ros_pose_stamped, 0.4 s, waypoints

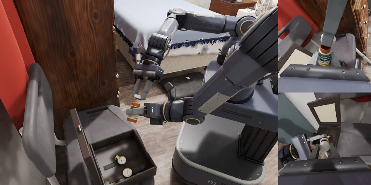R 383 363 719, 4 76 -65, 91 -29 -29, 34. L 387 412 672, 93 3 -35, -23 -71 -67, 37. Camera 168 888 1154, 31 -74 -60, -92 -39 2
right_pose: {position: {x: 0.3834, y: 0.3629, z: 0.7187}, orientation: {x: -0.767, y: -0.487, z: -0.240, w: 0.342}}
right_gripper: {position: 0.0343}
left_pose: {position: {x: 0.3872, y: 0.4124, z: 0.6719}, orientation: {x: -0.764, y: 0.305, z: -0.520, w: 0.230}}
left_gripper: {position: 0.0368}

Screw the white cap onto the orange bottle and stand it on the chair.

right_pose: {position: {x: 0.3828, y: 0.3648, z: 0.7158}, orientation: {x: -0.765, y: -0.486, z: -0.244, w: 0.345}}
right_gripper: {position: 0.0004}
left_pose: {position: {x: 0.3869, y: 0.4069, z: 0.6761}, orientation: {x: -0.763, y: 0.305, z: -0.523, w: 0.229}}
left_gripper: {position: 0.0273}
